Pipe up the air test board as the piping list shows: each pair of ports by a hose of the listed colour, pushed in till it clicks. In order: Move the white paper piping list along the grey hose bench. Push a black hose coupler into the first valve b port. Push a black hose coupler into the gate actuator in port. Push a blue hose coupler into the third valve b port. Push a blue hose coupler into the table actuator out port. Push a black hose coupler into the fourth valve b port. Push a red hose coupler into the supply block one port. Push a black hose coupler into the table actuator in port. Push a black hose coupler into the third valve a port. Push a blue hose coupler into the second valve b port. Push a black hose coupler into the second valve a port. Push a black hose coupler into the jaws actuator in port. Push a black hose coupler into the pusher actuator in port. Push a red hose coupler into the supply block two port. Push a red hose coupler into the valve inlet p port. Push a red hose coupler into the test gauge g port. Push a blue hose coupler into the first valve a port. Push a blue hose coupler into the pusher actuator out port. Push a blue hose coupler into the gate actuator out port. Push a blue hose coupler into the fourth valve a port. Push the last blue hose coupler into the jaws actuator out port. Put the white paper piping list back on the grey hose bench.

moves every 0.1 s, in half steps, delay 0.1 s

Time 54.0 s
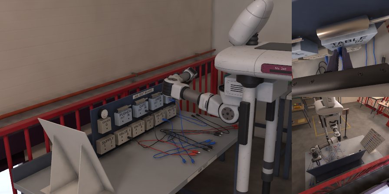C517 R540665776451579538562500579011e532617671

R498500501505500506517
R500500500
hold
hold
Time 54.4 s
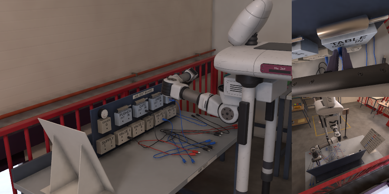C517 R540665776450577539562500579014e532617671

hold
hold
hold
hold
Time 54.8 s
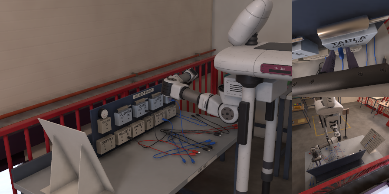C517 R540665776449577540562500579028e532617671

hold
R515482496
R536466494
R568470505500508500500
R592490519500514500500
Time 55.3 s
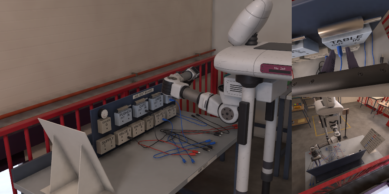C517 R543661776449576540562500579028e533615671

R599518531500518500500
R595544539500520500500
R586562544500522500500
R578572543500524500500
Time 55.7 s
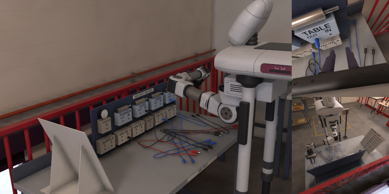C517 R564664782455576546571500570028e541616679

R572576542502524499500
R569576542502524499500
R567574546500522500500
R565570546500518500500
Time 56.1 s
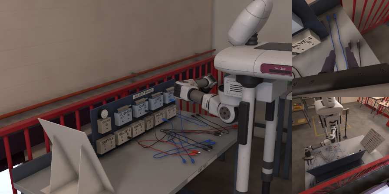C517 R580680791463577553582500557028e550626686

R554558539500512500500
R538542528502508499500
R518522516
hold
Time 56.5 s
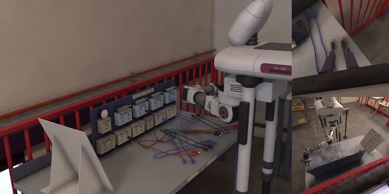C517 R592693800469577556588500548028e561633692

R500500500
hold
R497502502
R491522517
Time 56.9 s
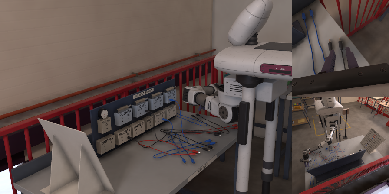C517 R592694800469576557588500548028e561634692

R484542531
R483546534
R486540527500502500500
R490530516
